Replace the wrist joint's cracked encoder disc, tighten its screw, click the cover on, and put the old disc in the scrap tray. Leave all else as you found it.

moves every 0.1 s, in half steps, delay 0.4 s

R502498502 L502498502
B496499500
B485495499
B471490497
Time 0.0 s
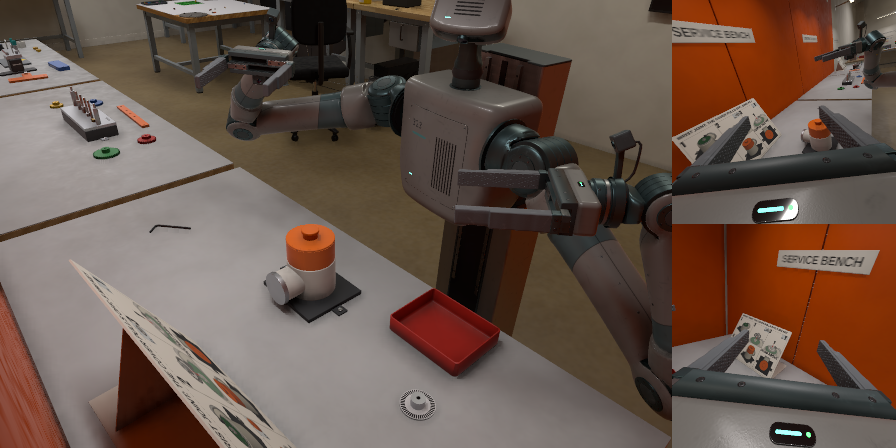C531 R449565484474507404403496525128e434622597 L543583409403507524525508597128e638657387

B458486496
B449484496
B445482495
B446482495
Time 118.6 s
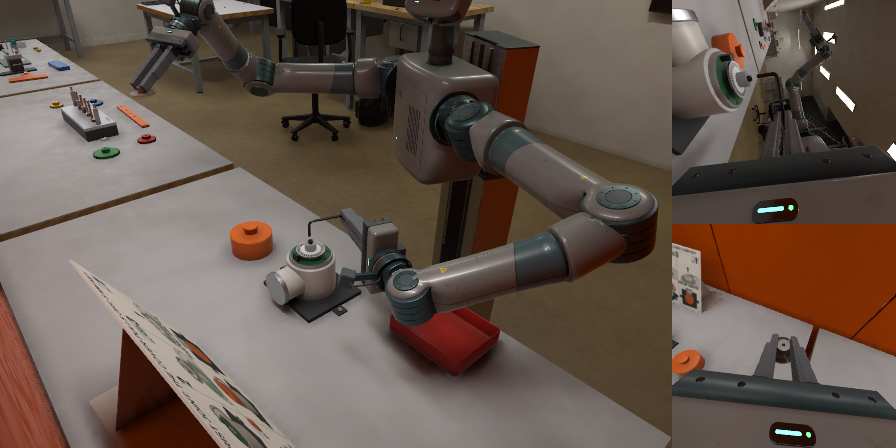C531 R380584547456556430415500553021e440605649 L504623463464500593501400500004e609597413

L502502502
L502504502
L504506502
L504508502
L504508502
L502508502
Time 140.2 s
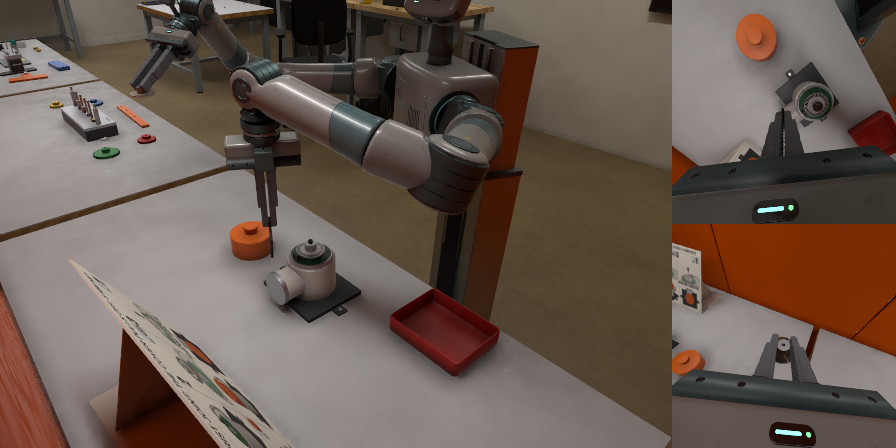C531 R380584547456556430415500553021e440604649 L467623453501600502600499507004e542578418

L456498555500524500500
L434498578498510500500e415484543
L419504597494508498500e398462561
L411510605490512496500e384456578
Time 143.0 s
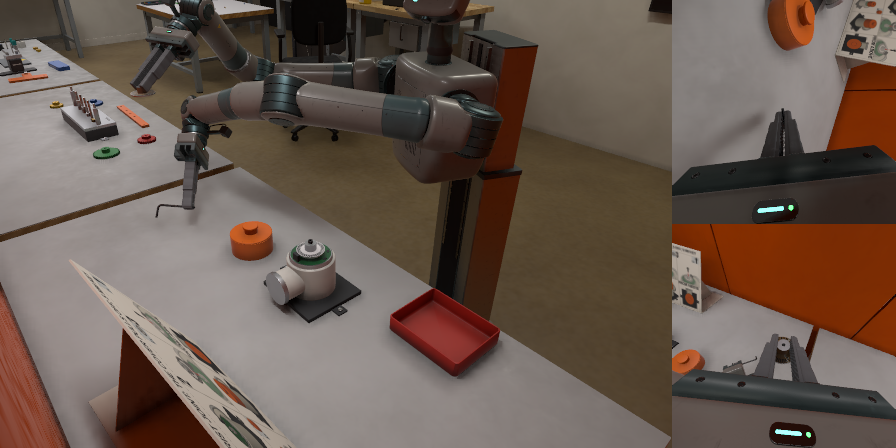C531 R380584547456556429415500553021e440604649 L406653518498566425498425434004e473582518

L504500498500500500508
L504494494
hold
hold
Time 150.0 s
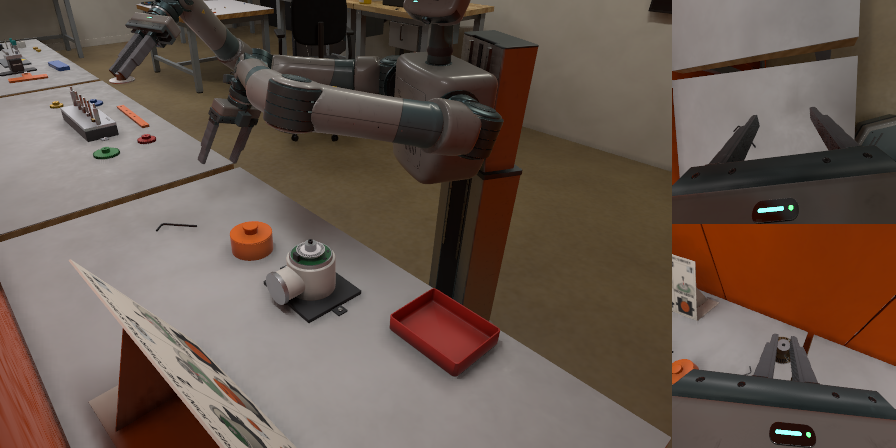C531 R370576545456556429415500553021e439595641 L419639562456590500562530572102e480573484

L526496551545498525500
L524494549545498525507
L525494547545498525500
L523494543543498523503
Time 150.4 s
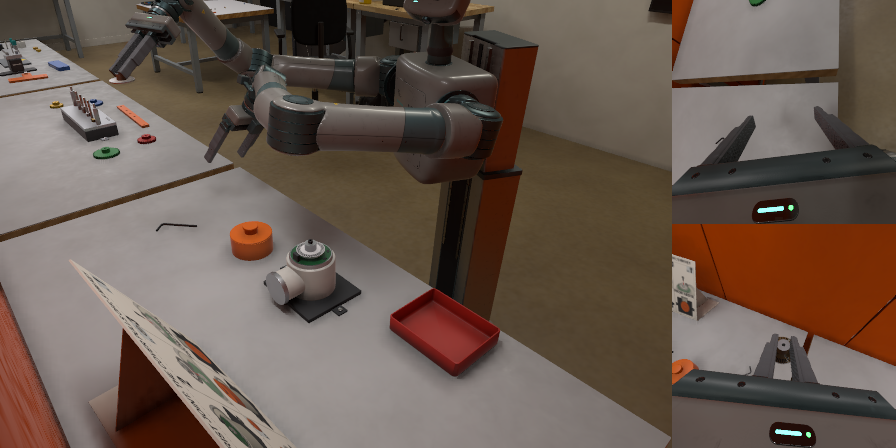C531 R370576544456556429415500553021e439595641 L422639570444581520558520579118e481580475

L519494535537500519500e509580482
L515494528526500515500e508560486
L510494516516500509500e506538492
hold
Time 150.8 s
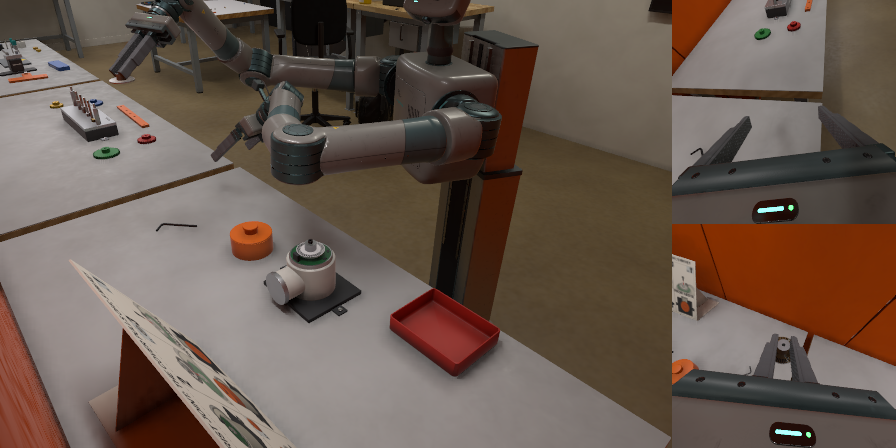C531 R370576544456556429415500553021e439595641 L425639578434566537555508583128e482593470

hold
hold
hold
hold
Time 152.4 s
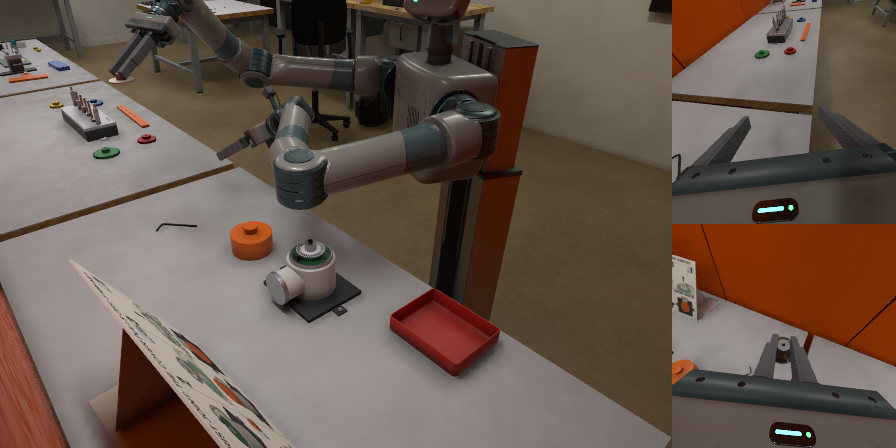C531 R370575544456556429415500553021e439595641 L427638582429554546554499584128e483605467

B495502563
B494502570
B494503574
B495503575
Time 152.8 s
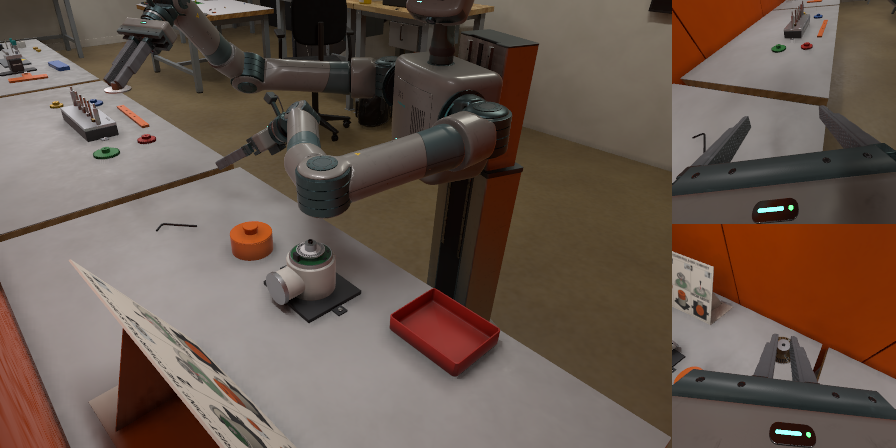C531 R377576521464556425410500543021e435595627 L429638565425554538544499590128e495605459

B495503574
B495502570
B495502564
B496502555
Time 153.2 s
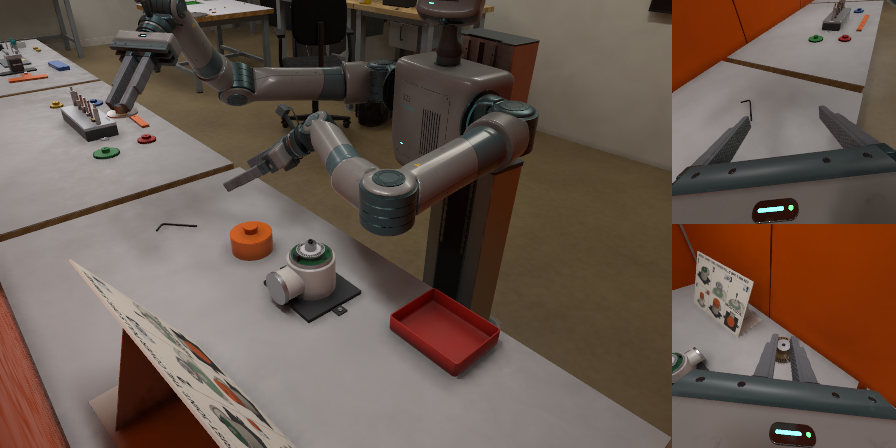C531 R396575479481556419403500523021e431595597 L438638533418554521524499597128e524605444

B497502544
B498501532
B499501519
hold
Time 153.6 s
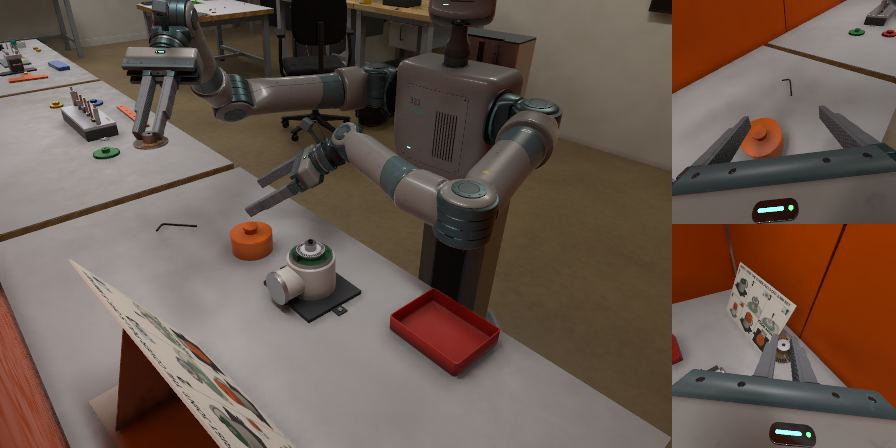C531 R423575443498556417400500503021e433595565 L453638505416554504504499600128e556605435

hold
hold
hold
hold
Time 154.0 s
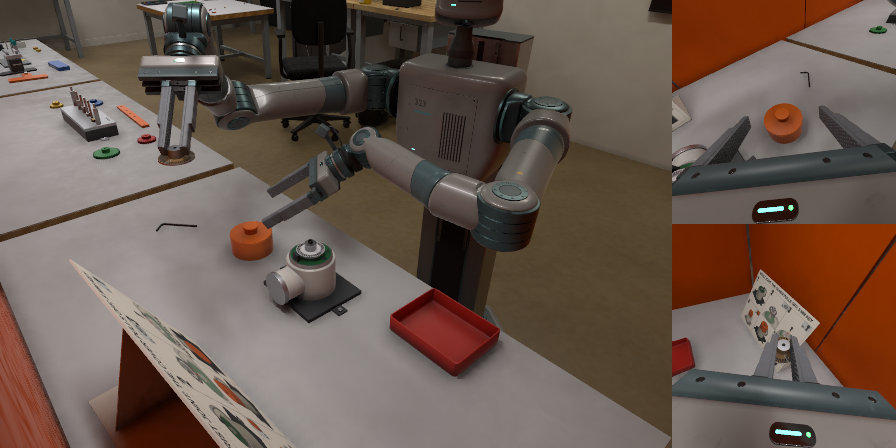C531 R436575430504556417400500495021e436595549 L460638494416554497496499600128e572605433

L500510498
L496526498500498500500
L488552494498496500500
L478570493498496498497e486550512
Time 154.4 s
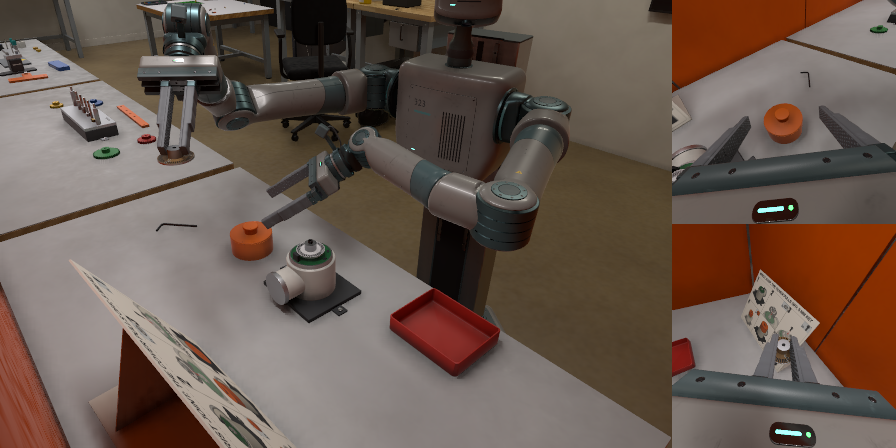C531 R435575431505556417400500495021e436595549 L460638495416554497496499600128e572605433

L466576491498496498500e481550517
L458568493
L454560495500498500500
L452550495500498500497
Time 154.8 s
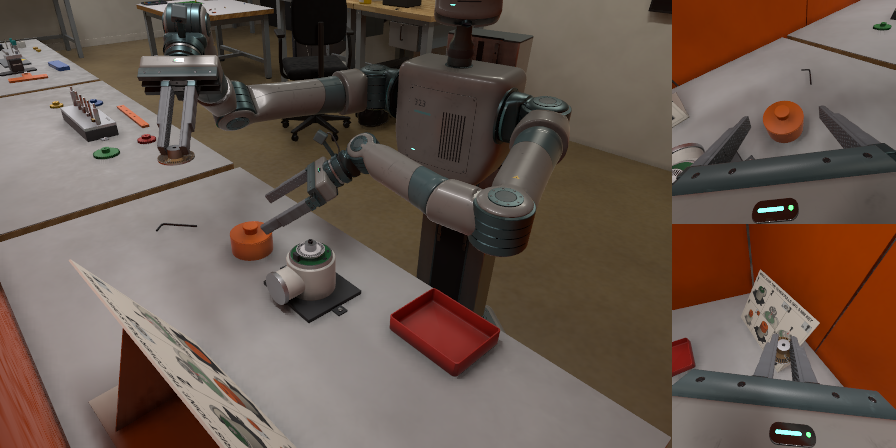C531 R435575431504556417400500495021e436595549 L459643494416554496495500600126e571608433

L456540497500498502507
L464530499500500502500
L478520499
hold
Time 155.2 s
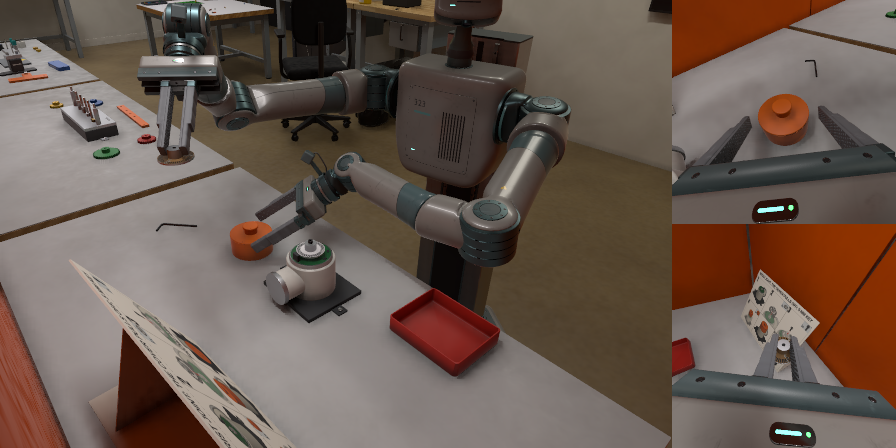C531 R435576431504556417400500495021e436595549 L452654493417555494493500600122e568615436

hold
hold
hold
L502498500500500500462
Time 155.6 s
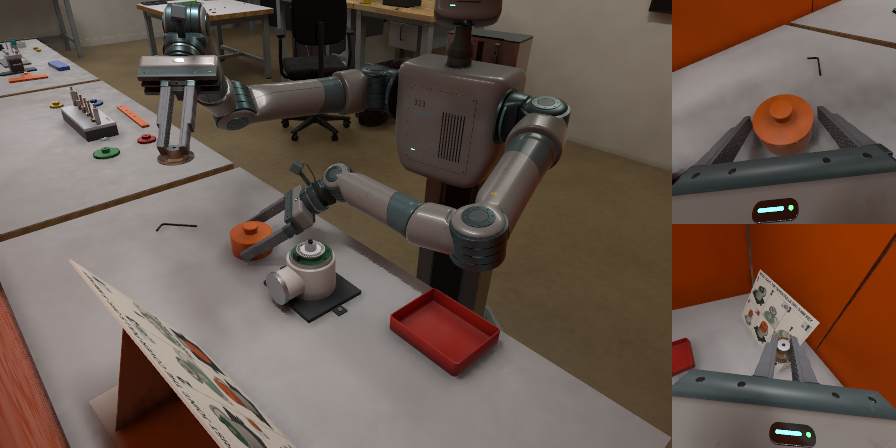C531 R435575431504556417400500495021e436595549 L446659493416555494493500600122e565620439

hold
hold
hold
hold
hold
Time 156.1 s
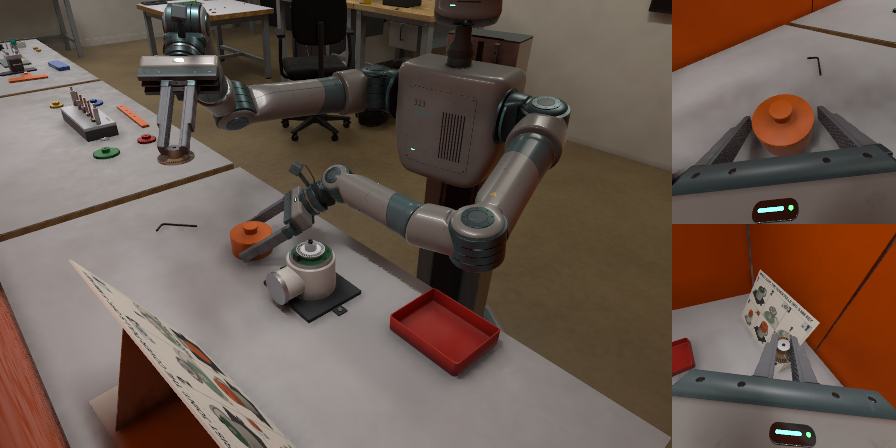C531 R435575431504556417400500495021e436595549 L446660493416554494493500600120e565621439

L504488500
L504474500e500480496
L510448494e504460490
L521420483e515436480
L537400469e533422469
L551388454e553414460
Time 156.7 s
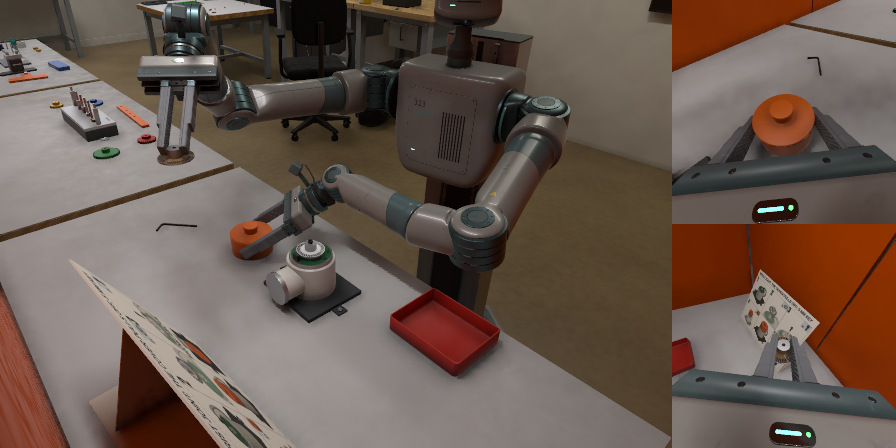C531 R435576431504556417400500495021e436595549 L446659492416555495493500600097e565620439

L560388444e567412458
L566390436500498500500
L574400430500494500500
L584416419500486500500e589442465
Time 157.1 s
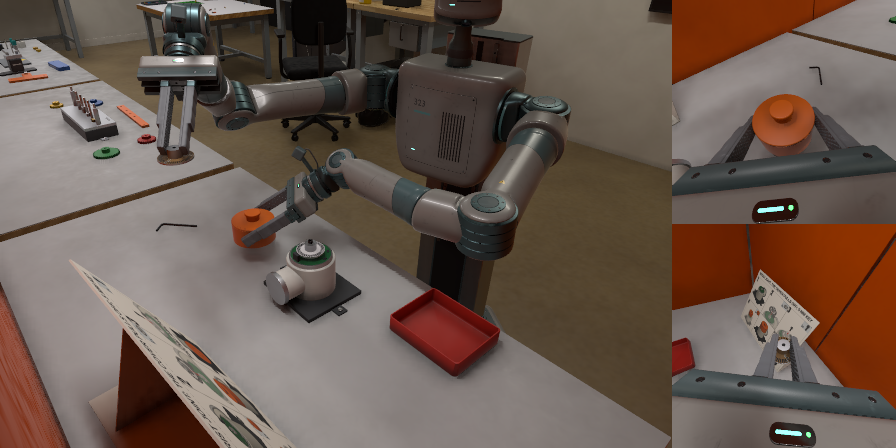C531 R435576431505556417400500495021e436595549 L449647489416554494493500600097e566612436

L591438411500478500500e593460467
L597462401500470500500e593474471
L599484397500466500500e593494473
L597498399500464500500e587506477
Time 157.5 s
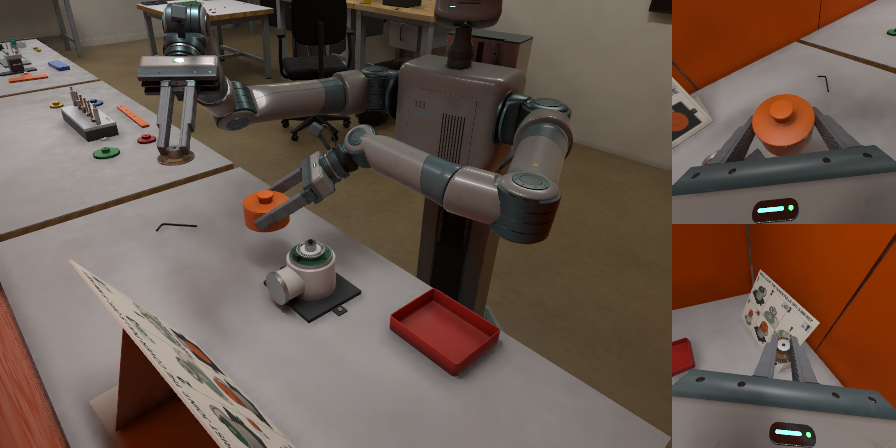C531 R435576431505556417400500495021e436595549 L459631479416554493491500600097e578599430

L581512415500470500500e572514484
L554528446500478498500e542520491
L529530473
L512522490
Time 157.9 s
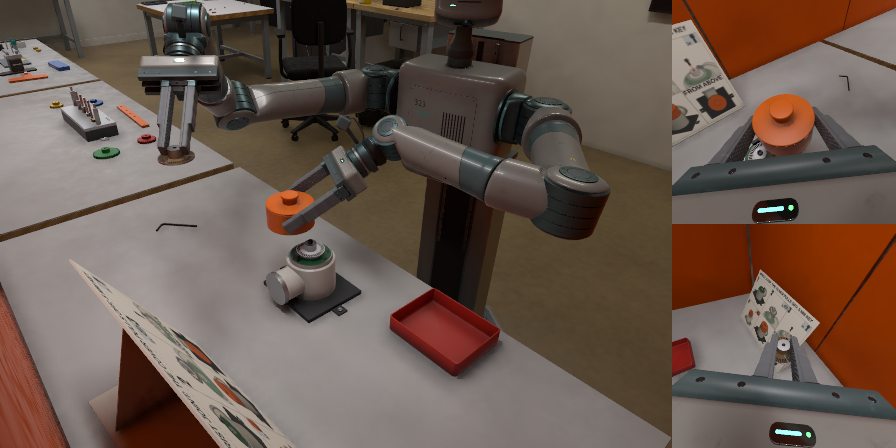C531 R435575431504556417400500495021e436595549 L474625463418554480476500597097e593594424

hold
hold
hold
hold
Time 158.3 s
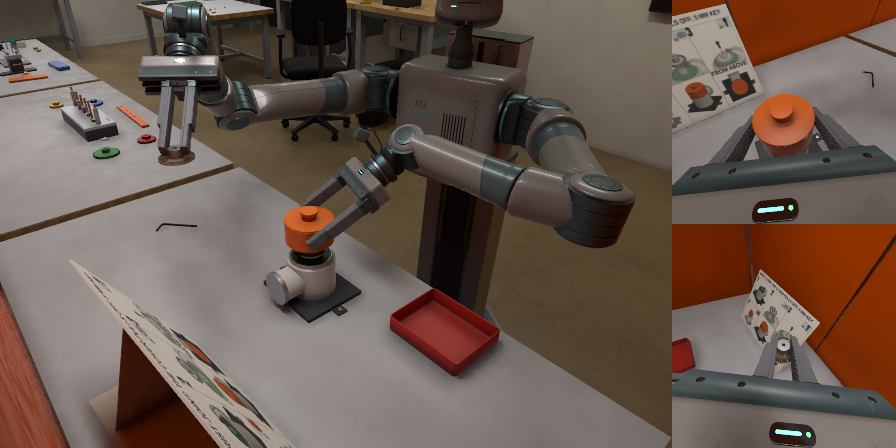C531 R435576431504556417400500495021e436595549 L482628454421555471466500594097e602596422

hold
hold
hold
L500498502
hold
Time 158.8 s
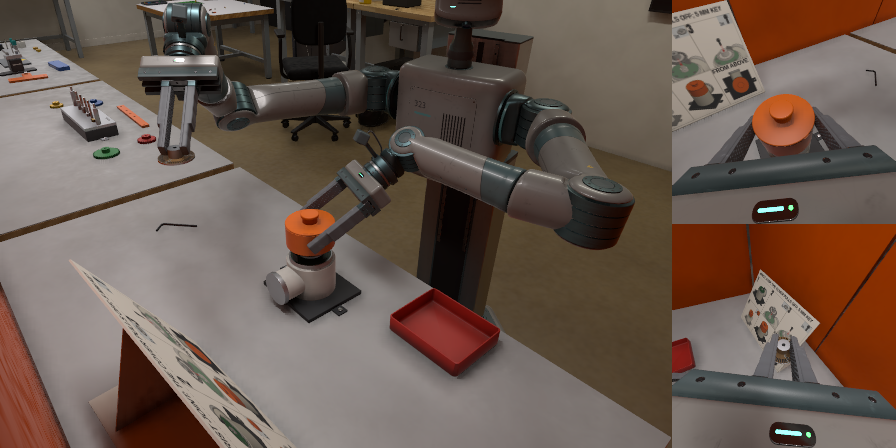C531 R435575431504556417400500495021e436595549 L483630454422555471465500594097e602597422

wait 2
L500502500
L500506500
L502510500
L502512502
L502512502
L502512502
L502514502
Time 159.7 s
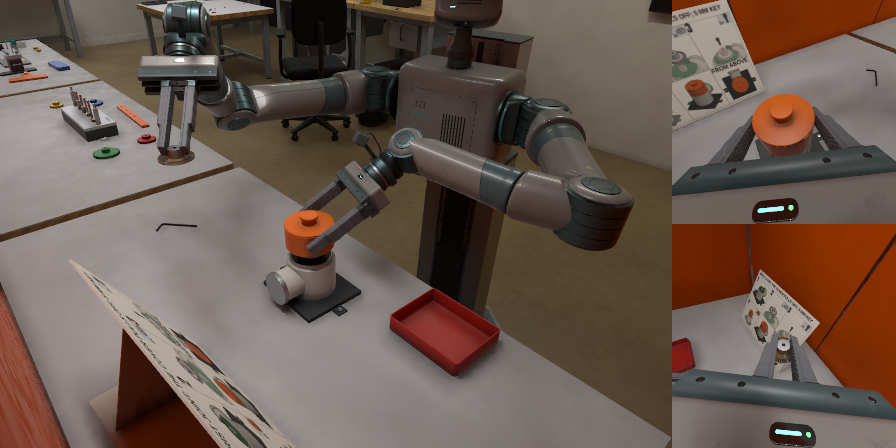C531 R435575431504556417400500495021e436595549 L482631453422555471465500594097e602597422

L502514502
L502514502
L502512502
L502512502
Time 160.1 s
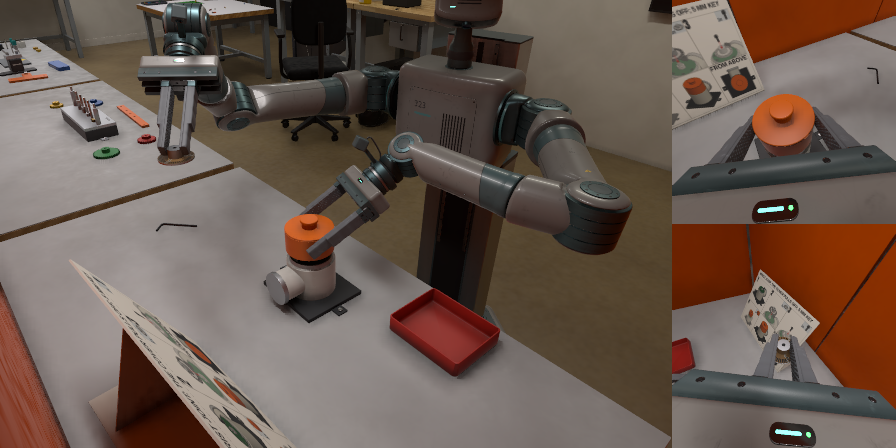C531 R435575431504556417400500495021e436595549 L482633453422555471465500594097e602599422

L502514502
L502514502
L502514502
L502512502
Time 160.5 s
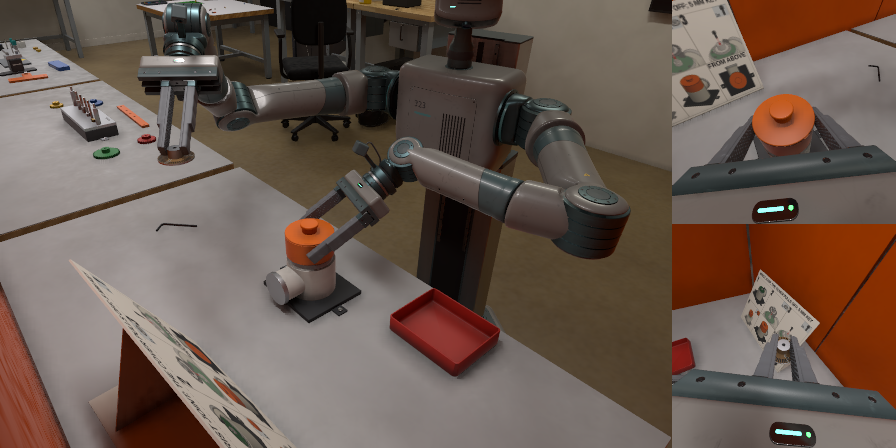C531 R435575431504556417400500495021e436595549 L482635453422555471465500594097e602601422

L500510502e504508498
L500510502e500504500
L500510502500500500500
hold
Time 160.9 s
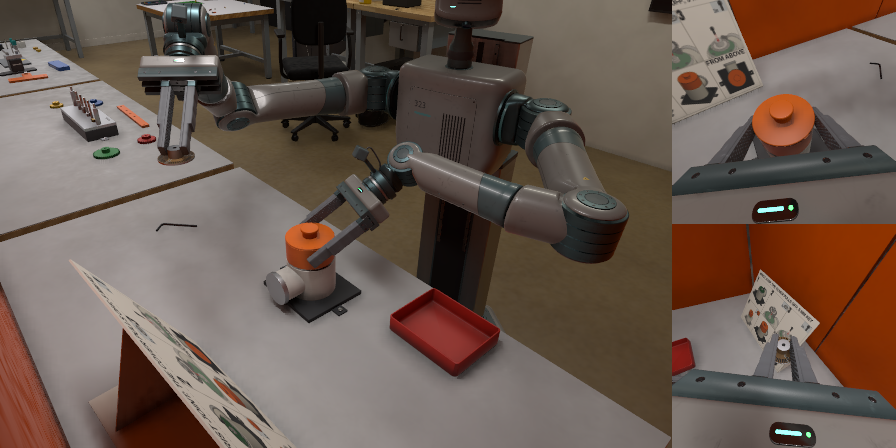C531 R435575431504556417400500495021e436595549 L482638453422555471465500594097e602603422

hold
hold
hold
L500506502
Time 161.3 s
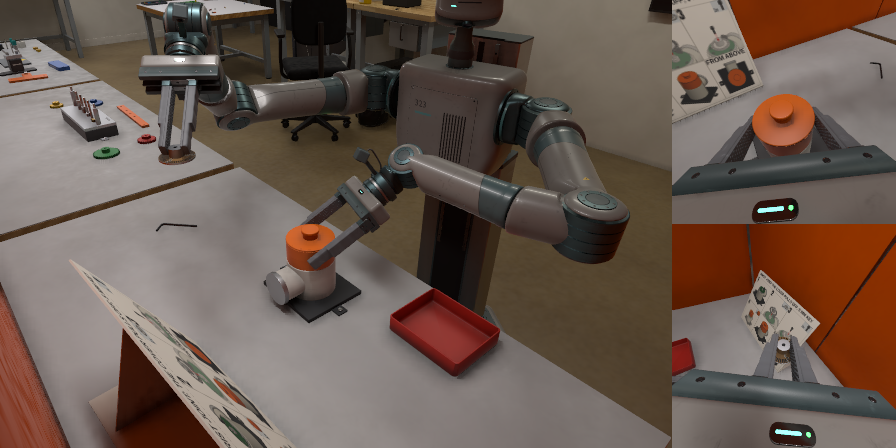C531 R436575431504556417400500495021e436595549 L483638453422555470465500594097e603603422

L500502502
L500500502
L500496504
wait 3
L500498504
L500500504
hold
L500500502500500500531
hold
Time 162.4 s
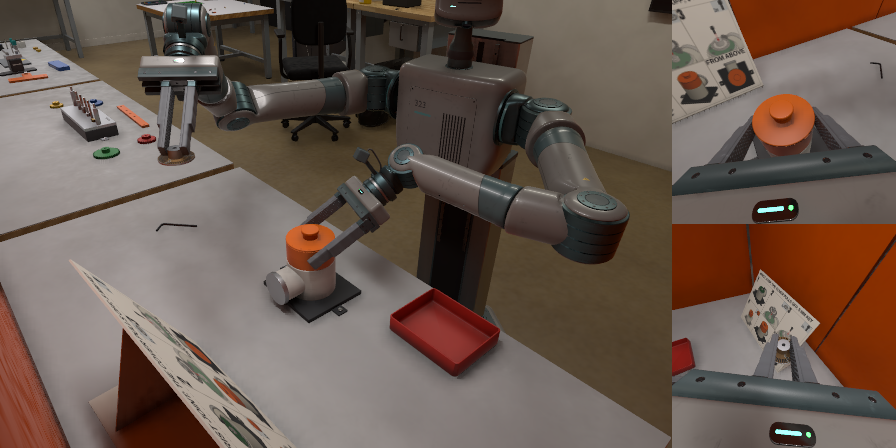C531 R435575431504556417400500495021e436595549 L483638453422555470465500594097e603603422

L500500502
hold
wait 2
L502496502
L508484506
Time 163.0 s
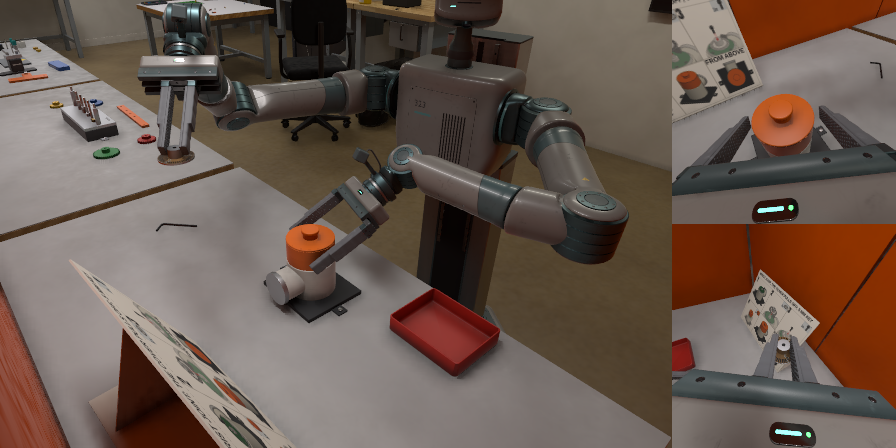C531 R435575431504556417400500495021e436595549 L482639454422555471465500594128e602604422

L518468507
Re502500496 L534436513e522456495
L552410514e536438495
L570396500500496500500e558422494
R504498502 L581398477500494500500
R518498499 L590408447500490500500
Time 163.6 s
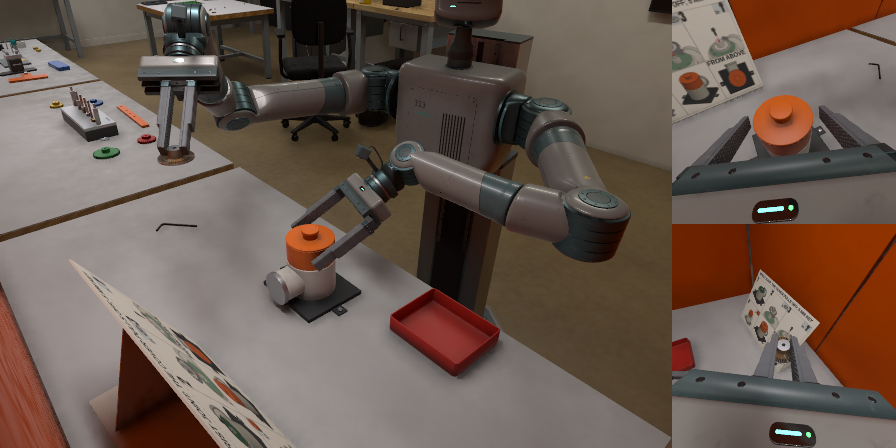C531 R435576431504556417400500495021e436595549 L484636454422555470465500594128e603603422

R538500497 L594422423500486500500
R574502494 L595432407500484500500e622468506
R606502491 L595438401500484500500e626476510
R630502488 L595440399500484500500e625478516
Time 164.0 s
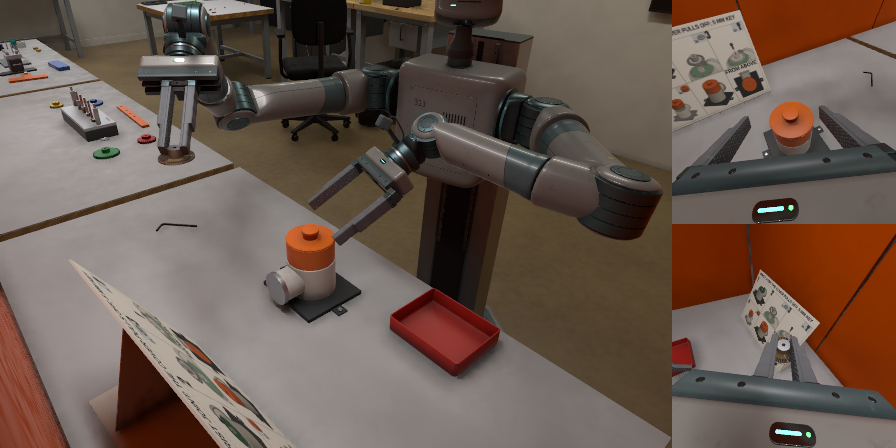C531 R435575431505556417400500495021e436595549 L494621453422554469463500593128e611592421

R642502488 L597440399500484500500
R648504485 L597440401500484500500
R650504485 L597438401500482500500
R648504487 L595440399500482500500e593492529
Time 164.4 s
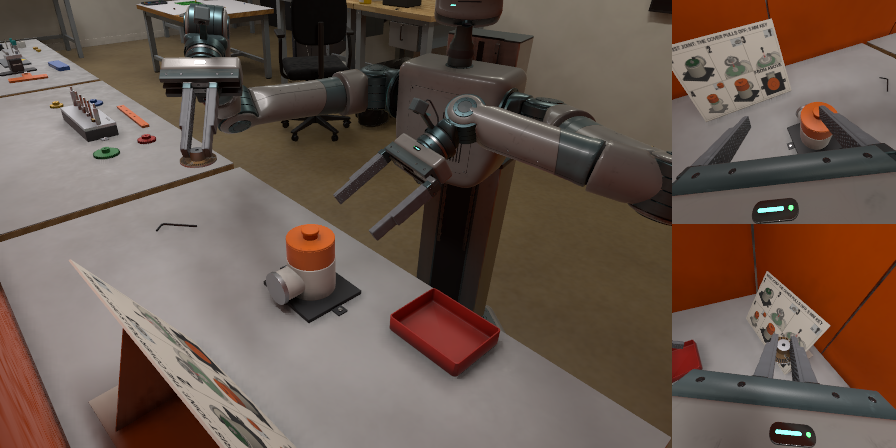C531 R447576429504556417400500495021e437596547 L509610438425554463455500590128e630586421

R648504487 L595440401500482500500
R648504487 L595440401500482500500
R648504487 L595438401498484500500
R648502487 L595438401498484498500
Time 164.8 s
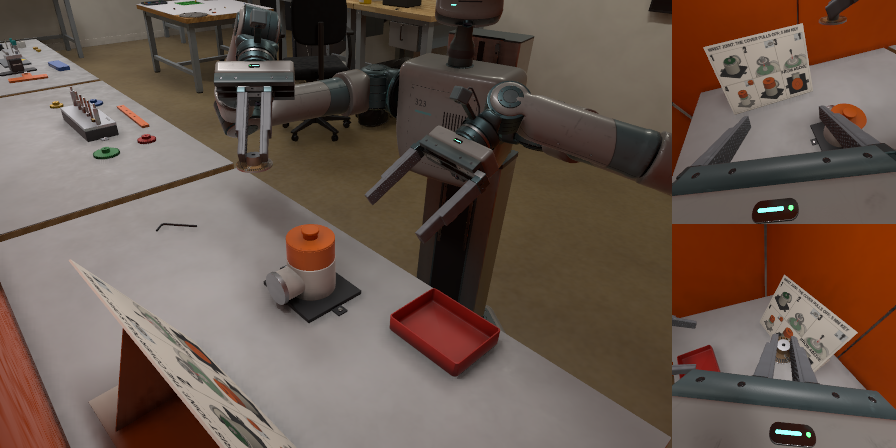C531 R470577426504556417400500495021e441596541 L524601422428554456448499585128e649584425

R648504489 L595438401498484498500
R648506489 L593440403500482500500e545496523
R646512489500498500500 L589444407500484500500e539494521
R640528490500494500500 L574452426500486500500
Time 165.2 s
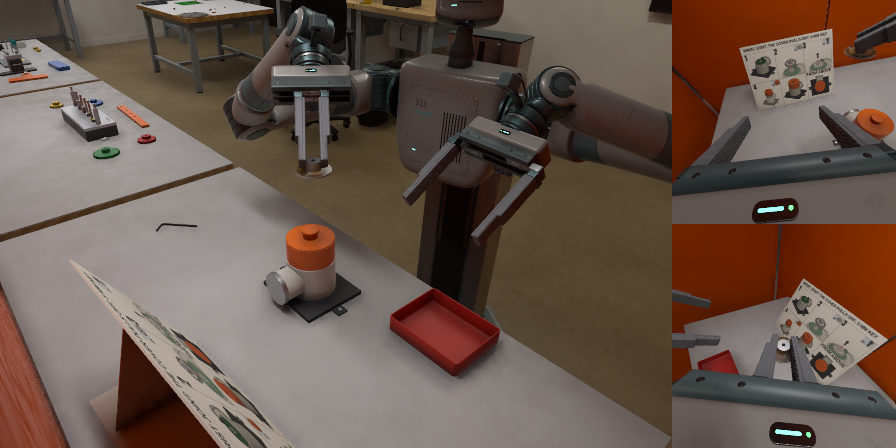C531 R493578423504556417400500495021e449595531 L539591405433554450440499580128e663583430

R630552490500490500500 L554464446500490500500
R608584493500486498500 L531478469
R586608495498482498500 L514488486498496500500
R564626498498480498500
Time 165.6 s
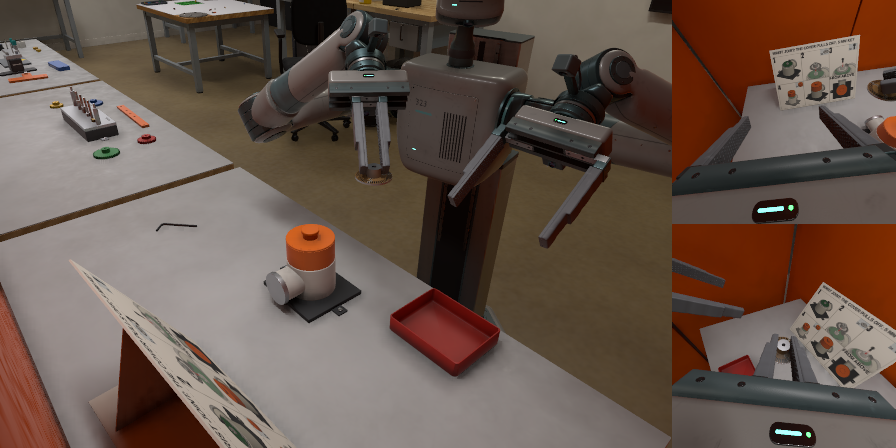C531 R517579421504556417400500494021e460592521 L554582389437555445433500575128e671583434

R552636500500478500500
R546640501500478500500
R544642503500478500500
R544642503500478500500
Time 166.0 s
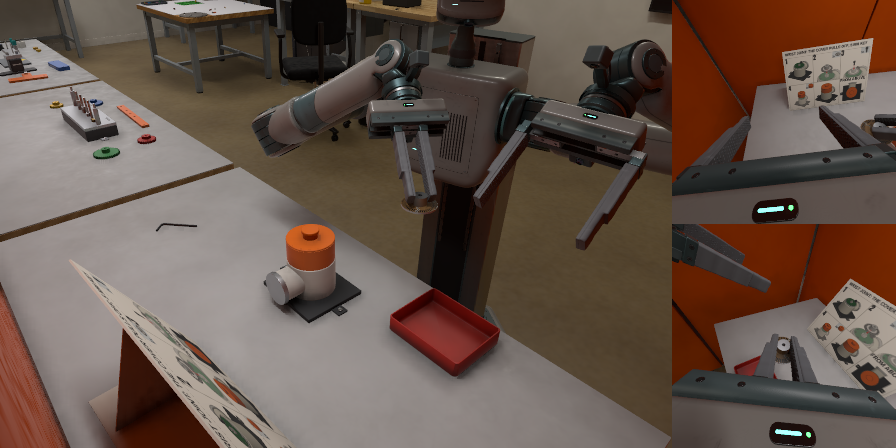C531 R534593419511556418401500487021e467598515 L559579383439555443431500572128e673583435

R542642503500476500500
R542642503500476500500
R540640503500478498500
R534634503500482498500
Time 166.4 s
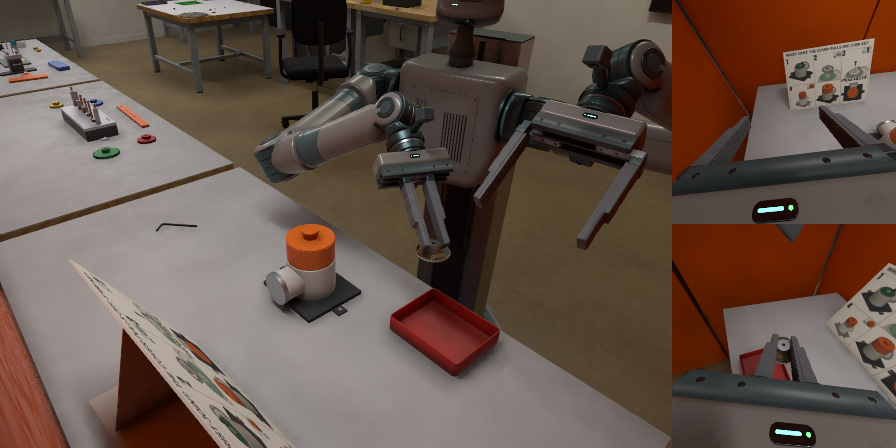C531 R541615418520556419403500476021e467615517 L559579383439554442431500572128e673583435

R526624503500486500500
R516606504
R508586504
R504562504
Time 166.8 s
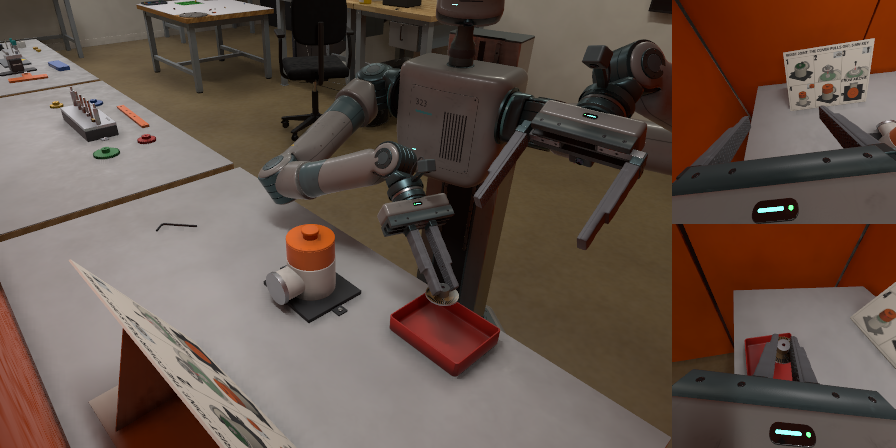C531 R548638418530556423407500464021e468631521 L559579383440555442431500572128e673583435

R500540502
R500520502
hold
hold
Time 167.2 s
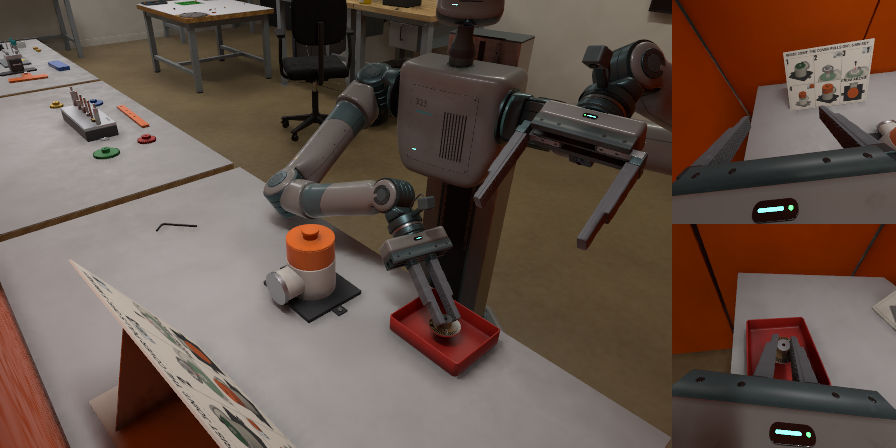C531 R551655418534556424409500459021e470643525 L559579383440554442431500572128e673583435

hold
R498498504
hold
hold
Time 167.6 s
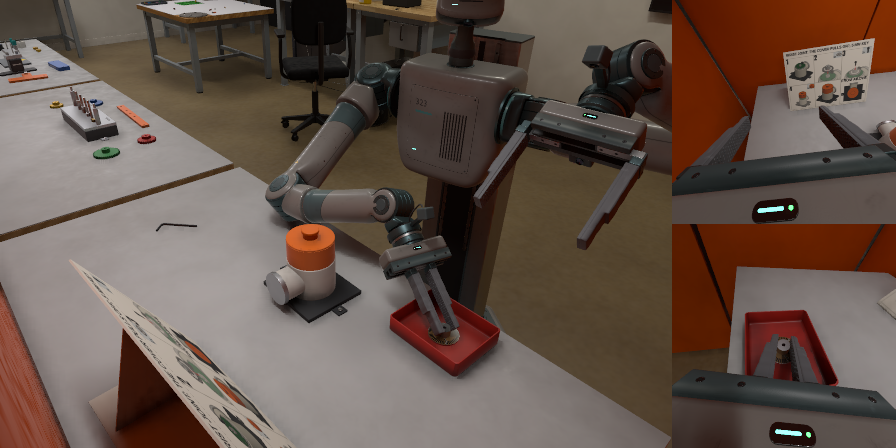C531 R551659418534556424409500459021e471646526 L559579383439554442431500572128e673583435

hold
hold
hold
L498496504
R498498504 L498496506
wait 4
R500498502500500500520
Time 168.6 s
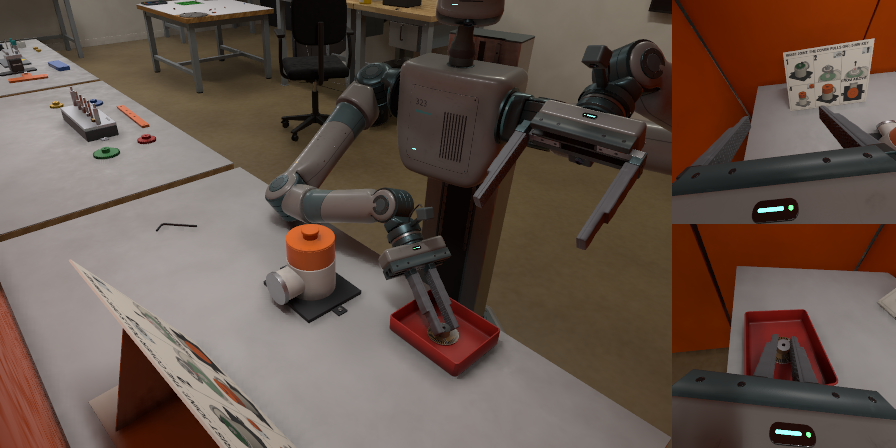C531 R550659418534556424409500459021e470647527 L559579383439554442431500572128e673583435

hold
hold
hold
hold
hold
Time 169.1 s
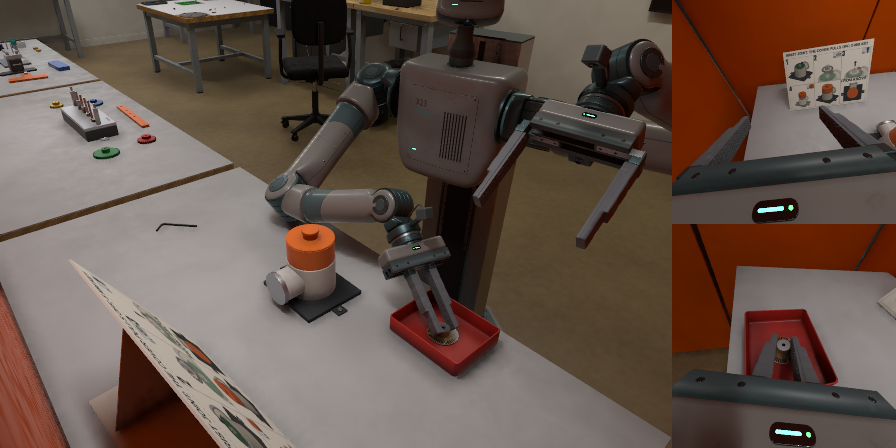C531 R550659418534556424409500459024e470647527 L559579384439554442431500572128e673583435

R498488506
R496474510
R493448518498500500505
R487418530
R481394543500500500510e464440495
R478382553e458428495
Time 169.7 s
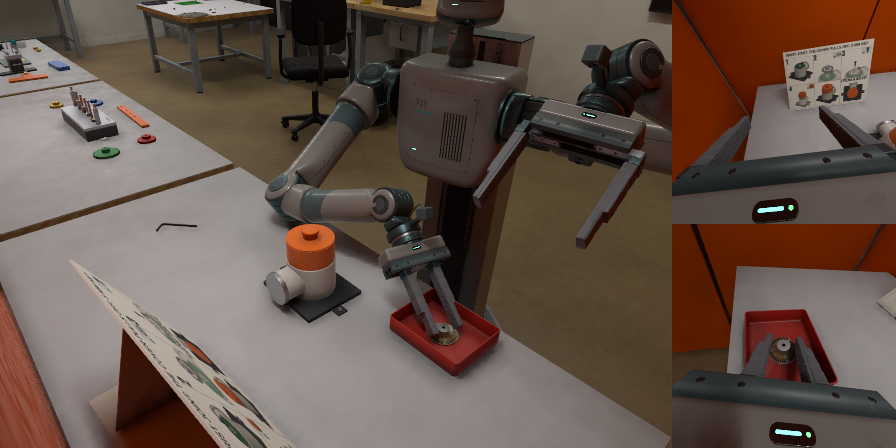C531 R550659418534556424409500459041e470646527 L559579384439554442431500572128e673583435

R478390551500500500503
R481412543
R487440530
R495466518
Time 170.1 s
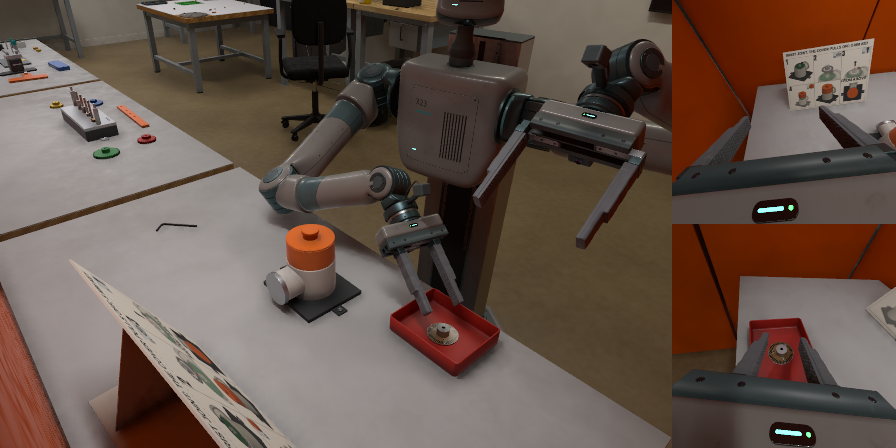C531 R548646423534555424409500459056e467641526 L559579384439554442431500572128e673583435

hold
hold
hold
hold
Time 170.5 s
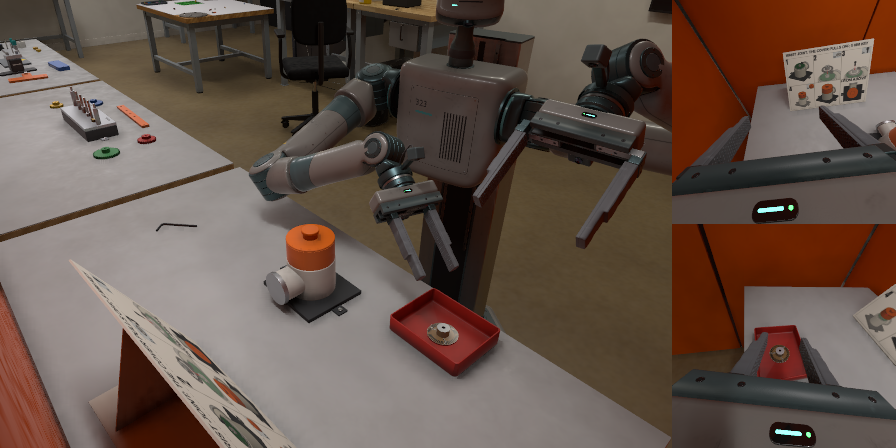C531 R546634428533555424409500460059e462632526 L559579384439554442431500572128e673583435

hold
hold
hold
hold
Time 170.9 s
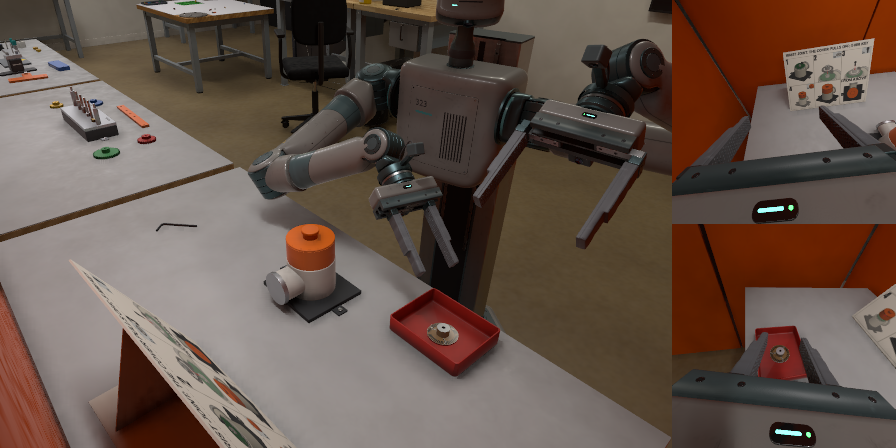C531 R545632429534556424409500459059e461631526 L559579384439554442431500572128e673583435

hold
hold
hold
hold
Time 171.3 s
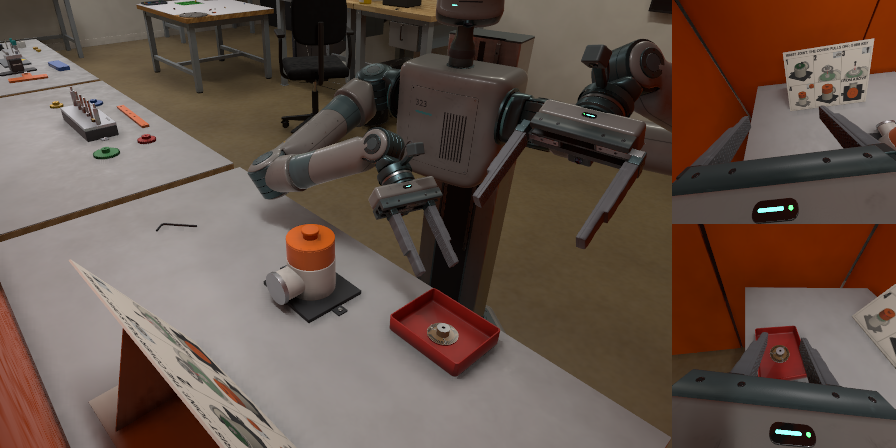C531 R545632429534556424409500459059e461631526 L559579384439554442431500572128e673583435

hold
hold
hold
hold
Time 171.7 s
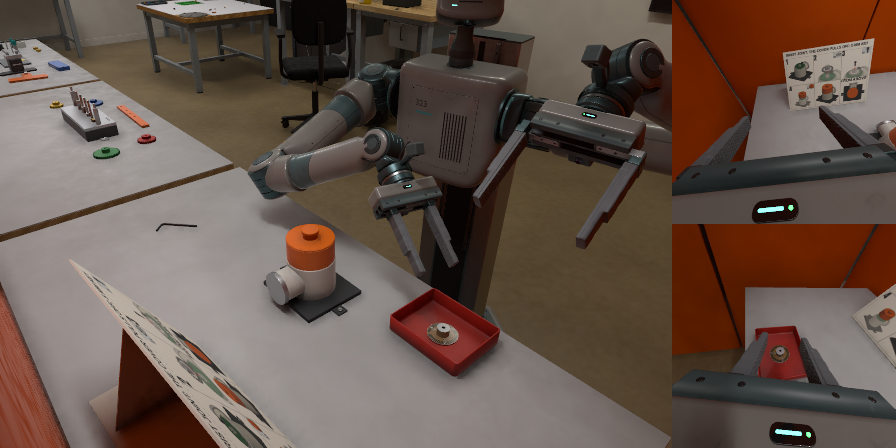C531 R545632429534556424409500459059e461631526 L559579384439554442431500572128e673583435

done
